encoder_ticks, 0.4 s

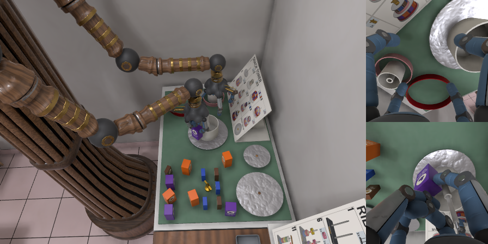R joints -14 16 -23 76 6 -91 -8, 573 49 162, 0 -1 -100, 72 70 -1, 0, tips 0 19 148, 30 0 181, 0 -23 111, -31 1 181. L joints -16 21 21 67 -7 -87 94, 688 219 148, 0 0 -100, 13 -99 0, 136, tips 0 78 178, 78 0 179, 0 -78 179, -78 0 179. Torso joints 703. Base. Camera 602 -698 1195, -8 60 -79, 100 0 -9
1893,2231,1785,2913,2112,1010,1954,0,0,19,148,30,0,181,0,-23,111,-31,1,181,1869,2289,2284,2808,1966,1063,3123,136,0,78,178,78,0,179,0,-78,179,-78,0,179,703,0,0,2048

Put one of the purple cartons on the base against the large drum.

1882,2246,1785,2821,2120,1089,1959,0,0,28,138,14,-1,174,0,-26,114,-15,1,174,1868,2289,2284,2809,1966,1062,3123,137,0,78,178,78,0,179,0,-78,179,-78,0,179,703,0,0,2048
